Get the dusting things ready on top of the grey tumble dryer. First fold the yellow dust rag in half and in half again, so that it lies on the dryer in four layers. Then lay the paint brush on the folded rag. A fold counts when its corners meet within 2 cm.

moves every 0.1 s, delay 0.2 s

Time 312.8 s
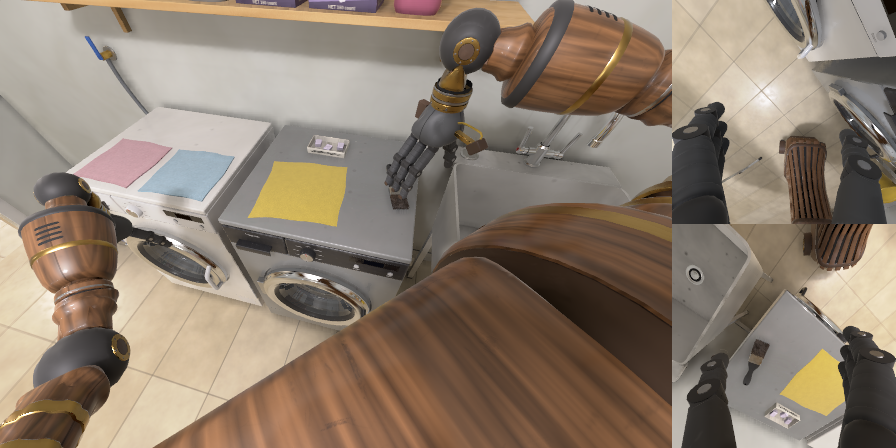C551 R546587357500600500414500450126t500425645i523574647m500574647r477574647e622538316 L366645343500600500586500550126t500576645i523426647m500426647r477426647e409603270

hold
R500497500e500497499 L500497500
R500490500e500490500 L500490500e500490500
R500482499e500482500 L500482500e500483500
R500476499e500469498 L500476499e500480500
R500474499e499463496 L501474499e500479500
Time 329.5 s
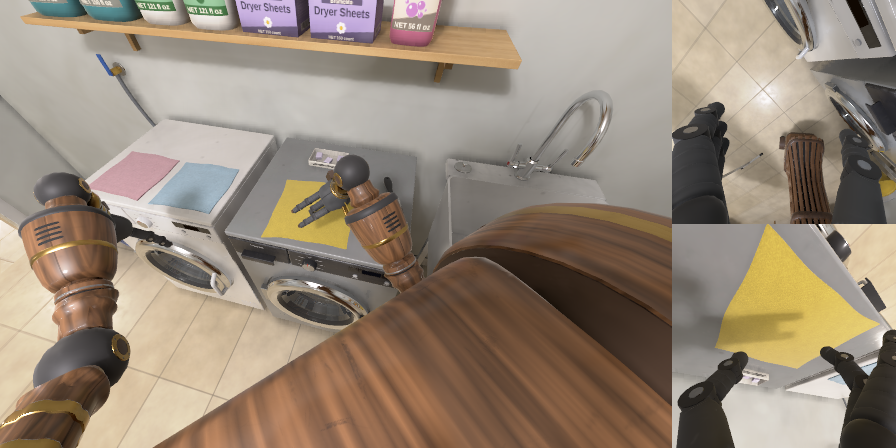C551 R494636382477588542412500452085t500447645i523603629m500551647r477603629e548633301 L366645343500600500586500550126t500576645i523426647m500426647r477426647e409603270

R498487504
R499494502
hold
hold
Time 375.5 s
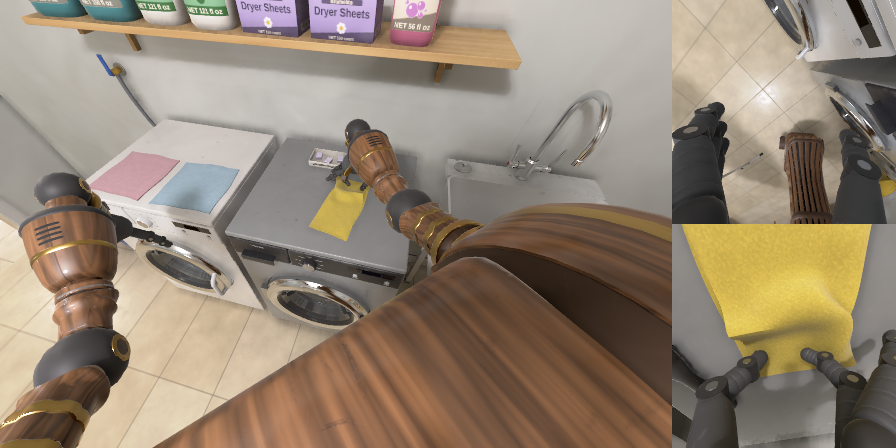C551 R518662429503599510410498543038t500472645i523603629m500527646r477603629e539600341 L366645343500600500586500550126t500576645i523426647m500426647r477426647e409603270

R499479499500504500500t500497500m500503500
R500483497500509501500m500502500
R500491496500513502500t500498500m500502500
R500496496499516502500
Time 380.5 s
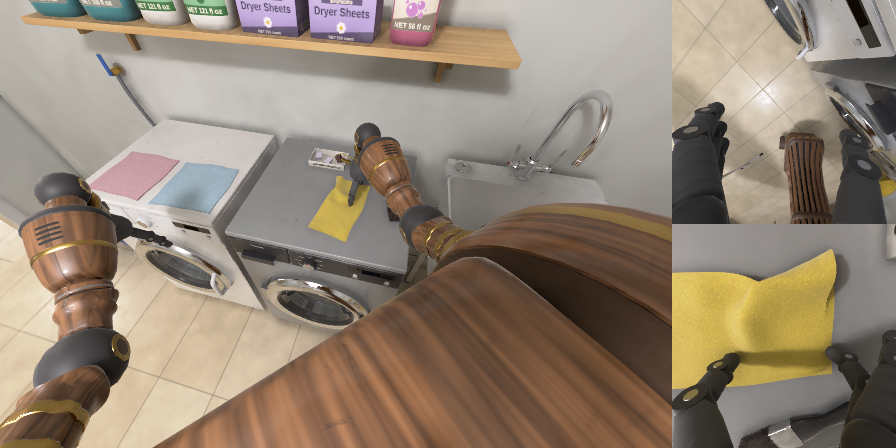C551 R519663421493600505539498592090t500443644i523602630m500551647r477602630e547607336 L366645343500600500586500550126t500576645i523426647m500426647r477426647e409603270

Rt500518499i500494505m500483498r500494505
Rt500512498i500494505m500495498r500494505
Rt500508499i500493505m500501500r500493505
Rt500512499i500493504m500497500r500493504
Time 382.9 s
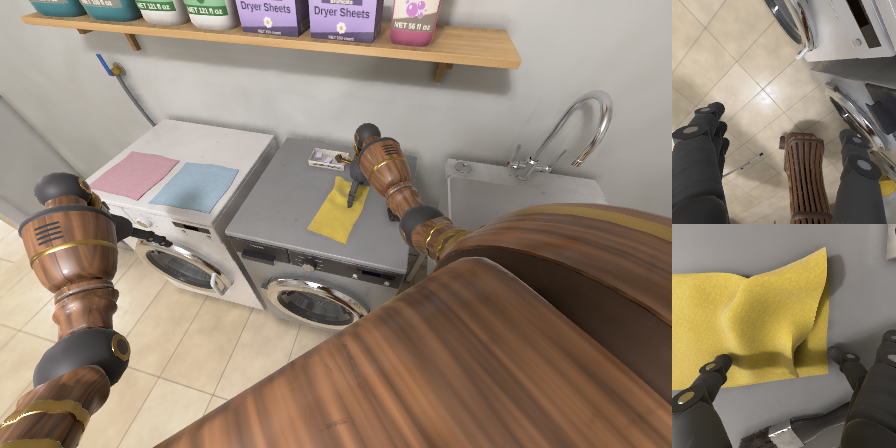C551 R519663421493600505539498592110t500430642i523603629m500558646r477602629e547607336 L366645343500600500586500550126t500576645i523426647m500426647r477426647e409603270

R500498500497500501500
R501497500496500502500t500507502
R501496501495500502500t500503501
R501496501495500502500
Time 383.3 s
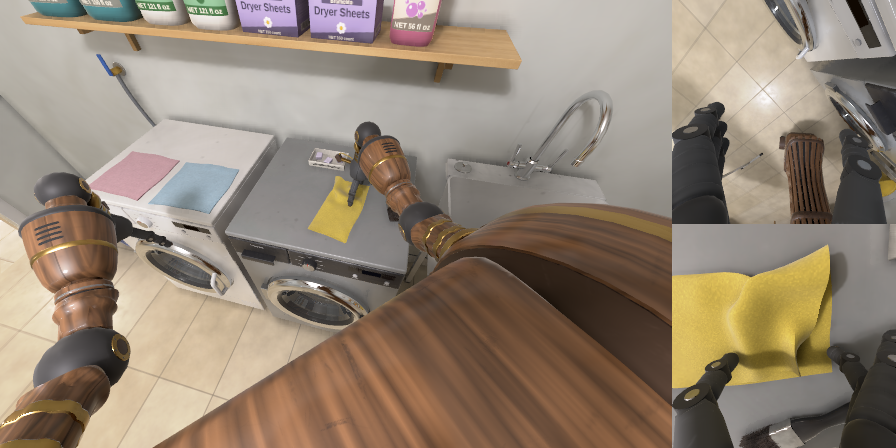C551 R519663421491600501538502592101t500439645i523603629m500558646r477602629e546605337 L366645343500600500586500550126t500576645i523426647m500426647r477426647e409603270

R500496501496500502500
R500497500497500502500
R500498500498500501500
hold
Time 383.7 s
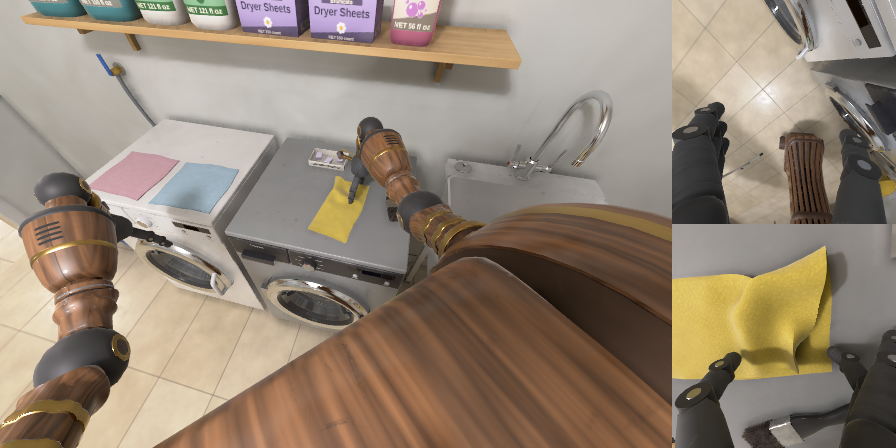C551 R519661421488599495538510592100t500440645i523603629m500558646r477602629e545601341 L366645343500600500586500550126t500576645i523426647m500426647r477426647e409603270

hold
R500498499m500498500
R501496499t500504501i500498501m500492501r500498502
R501493500t500503500i500499500m500497500r500501500
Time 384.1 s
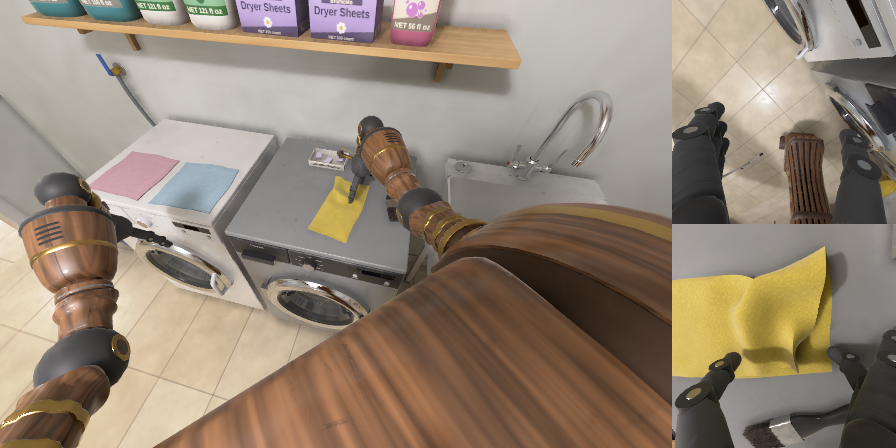C551 R519661421488599494538510592100t500440645i523603629m500558646r477602629e545600341 L366645343500600500586500550126t500576645i523426647m500426647r477426647e409603270

R500491500m500496500r500499500
R500489500t500506500i500498502m500492500r500498501
R500488499t500503500i500502499m500496500r500501499
R500489499t500503500
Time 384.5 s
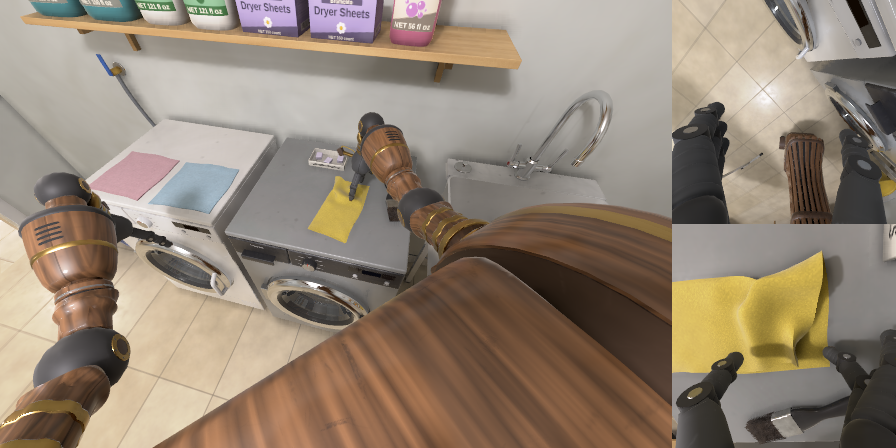C551 R519657421488599494538510592090t500443645i523601630m500551647r477599632e545600341 L366645343500600500586500550126t500576645i523426647m500426647r477426647e409603270

R500490500501498500500t500503500i500501499m500499500
R501492500503494501500t500504500
R502494499505491501500t500504500m500497500
R503497498507488501500t500505500
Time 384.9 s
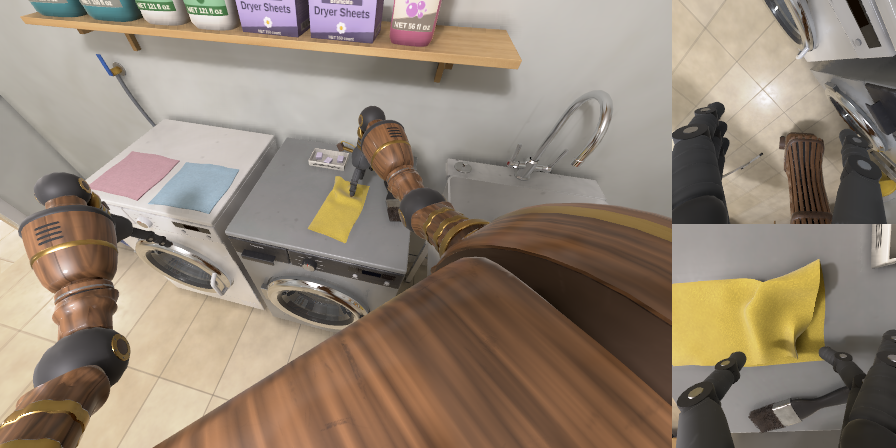C551 R519653421488599495536509593084t500446645i523602629m500548647r477601631e546600341 L366645343500600500586500550126t500576645i523426647m500426647r477426647e409603270

R503498498508486502500m500496500
R503499499509485502500t500504500
R503499499509485502500m500496500
R503499499508485502500t500503500
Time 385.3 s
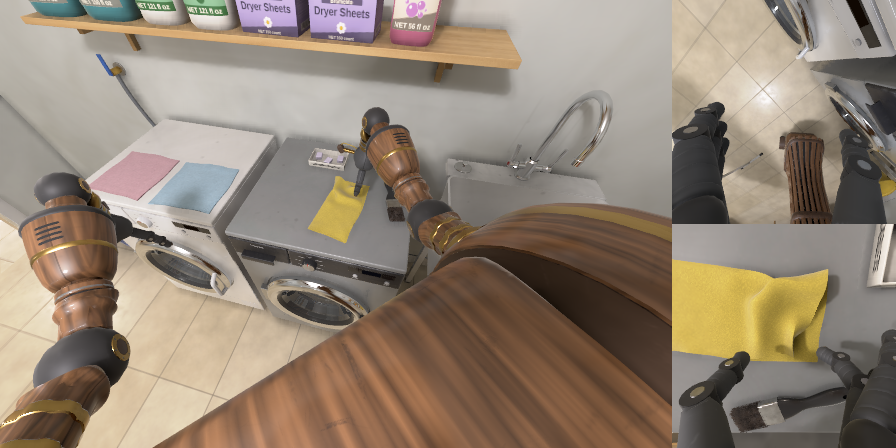C551 R520652421486599505514497599076t500451645i523602629m500545647r477601631e552607336 L366645343500600500586500550126t500576645i523426647m500426647r477426647e409603270

R504499499508485502500t500503500m500496500
R503499498509484502500t500503500
R503499498509484502500t500503500m500496500
R503499499508485502500t500504500
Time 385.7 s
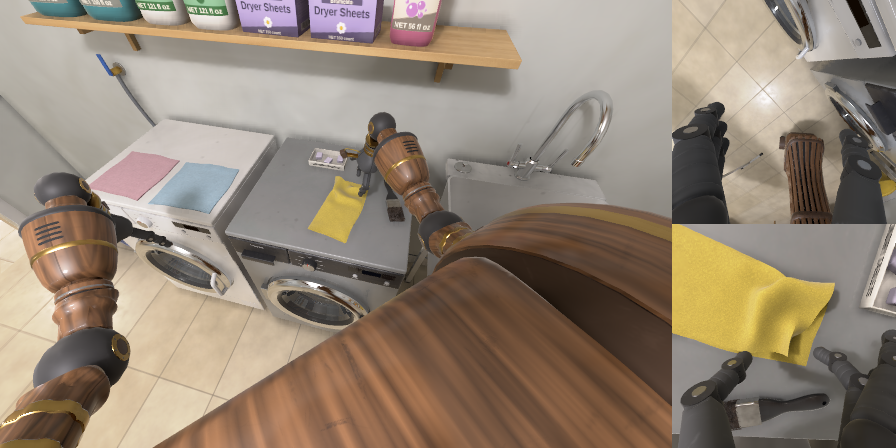C551 R521652421480597514490483598069t500454645i523602629m500541647r477601631e559611332 L366645343500600500586500550126t500576645i523426647m500426647r477426647e409602270

R503499499508485502500t500504500m500496500
R504499499509485503500t500504500
R504499499509485503500t500504500m500495500
R504499499509485502500t500505500
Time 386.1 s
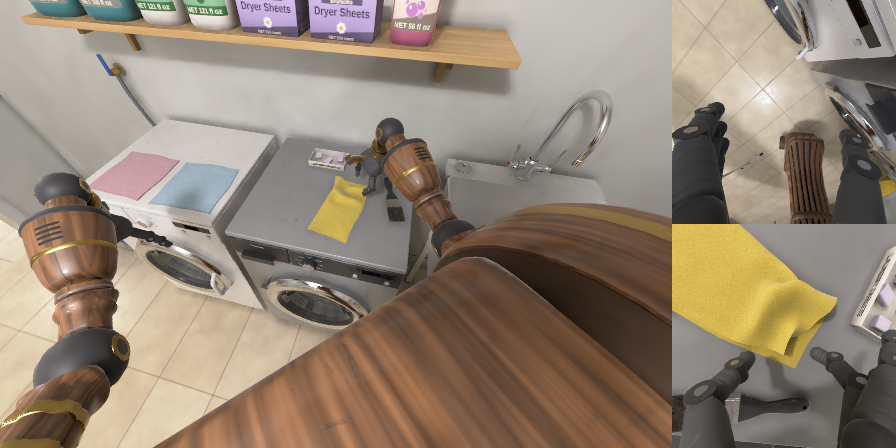C551 R523651420473594522468470590062t500458645i523602629m500537647r477601631e567613328 L366645343500600500586500550126t500576645i523426647m500426647r477426647e409602270

R503499499508485502500t500505500m500496500
R503499499508485502500t500505500m500497500
R503499499509485502500t500505500m500496500
R504499499509485502500t500505500
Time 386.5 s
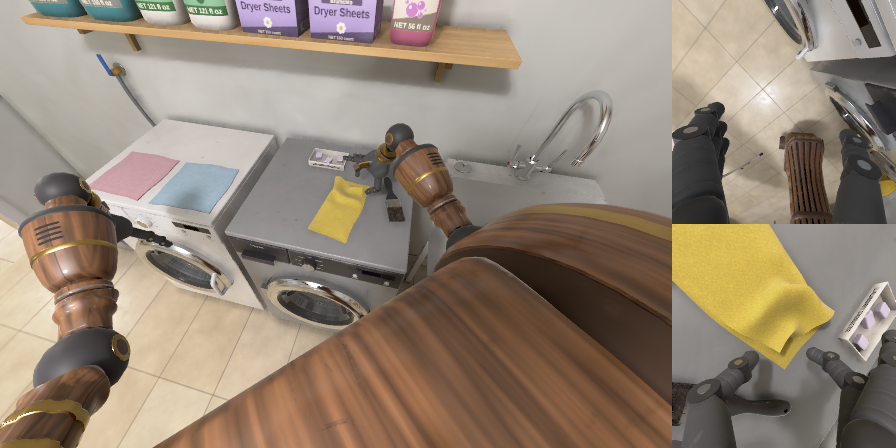C551 R524651420465590527450458575052t500463645i523602629m500533647r477601631e574613325 L366645343500600500586500550126t500576645i523426647m500426647r477426647e409603270

R504499499508485502500t500502499m500497499
R504499500508485502500t500506499i500498502m500491498r500500499
R503500500509485503500t500505500i500501500m500496500r500502498
R503499500509485503500r500502498
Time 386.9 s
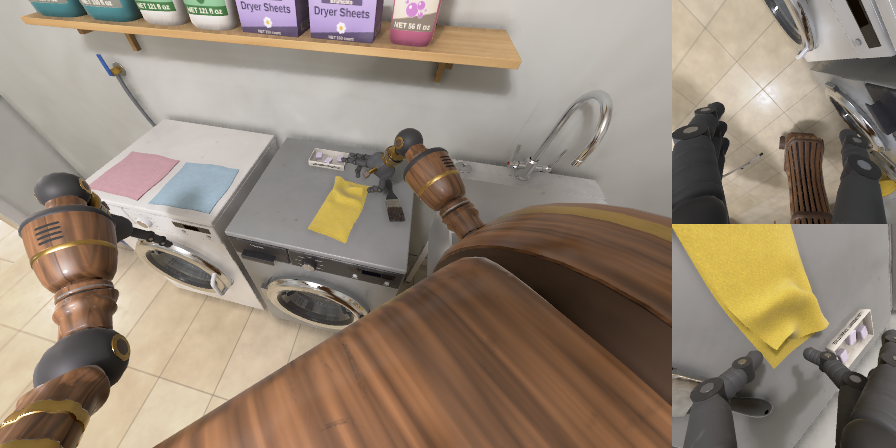C551 R525651420456585529436447555044t500467645i523602629m500528646r477601631e580612323 L366645343500600500586500550126t500576645i523426647m500426647r477426647e409603270

R503500499508486502500t500504500m500499501
R503504499506489502500t500502500m500497500
R502508499505493502500t500505499i500499501m500491498r500501499
R501512500503496502500t500501500i500501499m500499500r500503497
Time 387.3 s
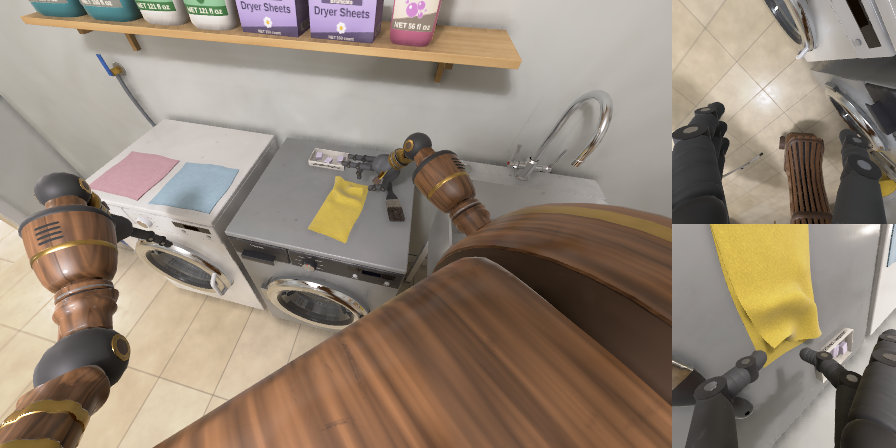C551 R526651420447579529428439534036t500471645i523601630m500525647r477600632e584611322 L366645343500600500586500550126t500576645i523426647m500426647r477426647e409603270

R500514500501499502500t500505499i500500499m500495499r500502498
R498513500t500502500i500502498m500502501r500504497
R497510500500500501500t500503499i500501499m500496499r500503497
R496506502t500501501i500503497m500502501r500503497
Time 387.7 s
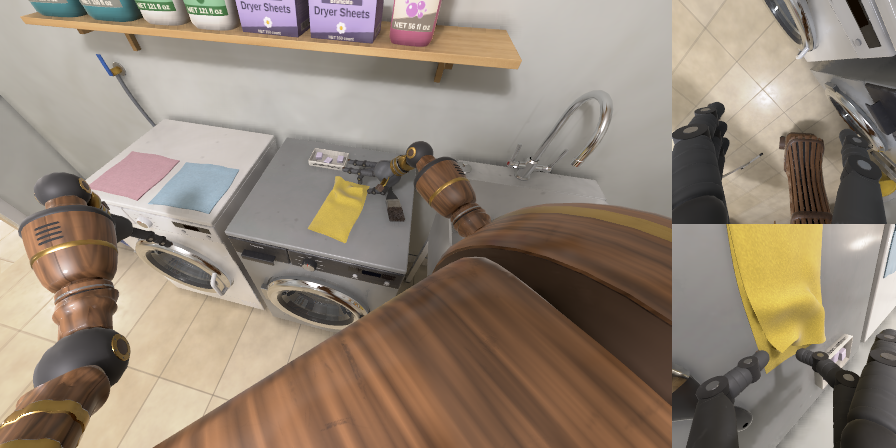C551 R526657420444577529429437530028t500475644i523599632m500520646r477599632e583613321 L366645343500600500586500550126t500576645i523426647m500426647r477426647e409603270

R494503502i500504496r500502498
R495501502
R497500501i500504496
hold
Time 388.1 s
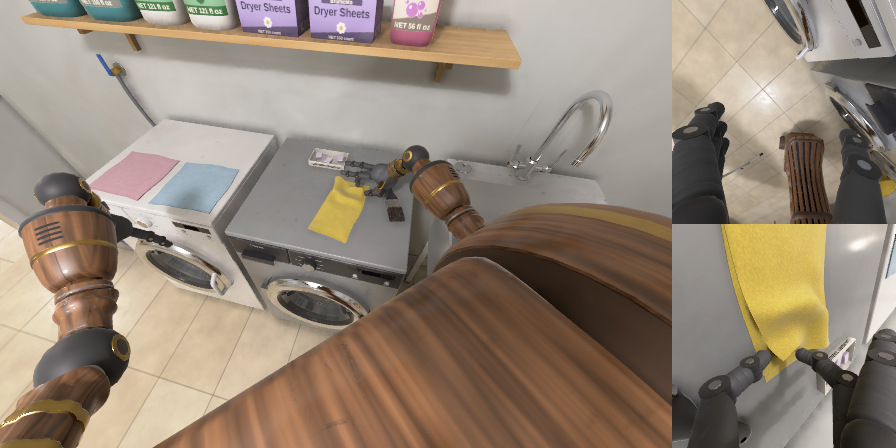C551 R524659421443577529429436530028t500476645i523599632m500522647r477602629e580613321 L366645343500600500586500550126t500576645i523426647m500426647r477426647e409603270

hold
R500499500
hold
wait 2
R501499501
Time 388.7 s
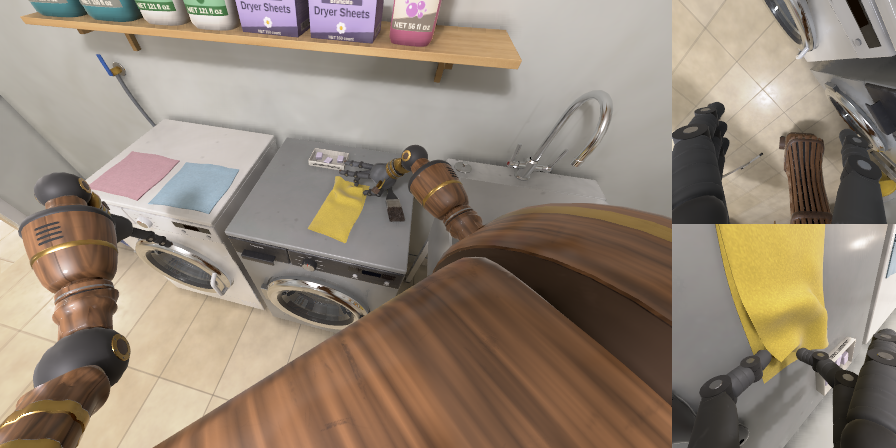C551 R524659421443577529429436530028t500476645i523599632m500522647r477602629e580614321 L366645343500600500586500550126t500576645i523426647m500426647r477426647e409603270

R501499504
R501500506
R501500506
R499499505
R497500503
